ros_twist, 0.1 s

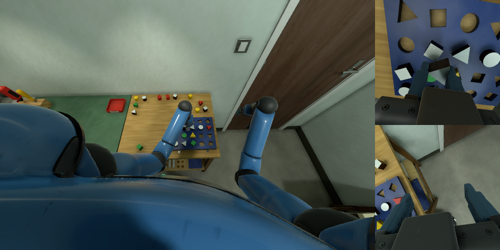R 586 -215 1030, 43 0 -90, 0 -100 0, 94. L 502 138 869, 0 1 -100, 24 -97 -1, 33. Base. Camera 95 17 1636, 48 13 -87, 25 -97 0

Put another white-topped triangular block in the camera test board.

right_twist: {linear: {x: 0.000, y: 0.000, z: 0.000}, angular: {x: 0.00, y: 0.00, z: 0.00}}
right_gripper: {position: 0.094}
left_twist: {linear: {x: 0.013, y: -0.224, z: -0.003}, angular: {x: -0.02, y: -0.01, z: -0.64}}
left_gripper: {position: 0.000}
cmd_vel: {linear: {x: 0.000, y: 0.000}, angular: {z: 0.00}}
